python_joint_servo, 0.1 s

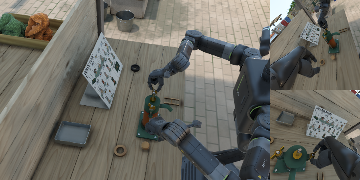R joints 88 28 -78 109 54 -99 100, 494 -62 1010, 1 16 -99, 93 -38 -5, 12, tips 13 27 124, 15 64 125, 7 44 74, -9 40 66, -21 39 59. L joints 88 71 -63 100 112 -76 -27, 450 302 1104, 4 -7 -100, -53 85 -9, 9, tips 16 -29 125, 15 -63 125, 6 -44 74, -10 -40 66, -21 -39 59. Torso joints 293. Base. Camera 492 947 2000, 7 -70 -71, -99 -16 6
right.servo_j([1.529, 0.487, -1.365, 1.904, 0.935, -1.726, 1.740])
right.gripper.move(0.012)
right.move_thumb(0.013, 0.027, 0.124)
right.move_index(0.015, 0.064, 0.125)
right.move_middle(0.007, 0.044, 0.074)
right.move_ring(-0.009, 0.040, 0.066)
right.move_little(-0.021, 0.039, 0.059)
left.servo_j([1.534, 1.244, -1.096, 1.747, 1.960, -1.320, -0.479])
left.gripper.move(0.009)
left.move_thumb(0.016, -0.029, 0.125)
left.move_index(0.015, -0.063, 0.125)
left.move_middle(0.006, -0.044, 0.074)
left.move_ring(-0.010, -0.040, 0.066)
left.move_little(-0.021, -0.039, 0.059)
torso.move(0.293)
base.move(0.000, 0.000, 0.000)

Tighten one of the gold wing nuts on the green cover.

right.servo_j([1.531, 0.445, -1.359, 1.865, 0.952, -1.818, 1.843])
right.gripper.move(0.000)
right.move_thumb(0.027, 0.036, 0.122)
right.move_index(0.012, 0.062, 0.125)
right.move_ring(-0.010, 0.040, 0.066)
left.servo_j([1.535, 1.243, -1.096, 1.750, 1.959, -1.320, -0.476])
left.move_middle(0.007, -0.044, 0.074)
left.move_ring(-0.010, -0.040, 0.065)
left.move_little(-0.022, -0.039, 0.059)
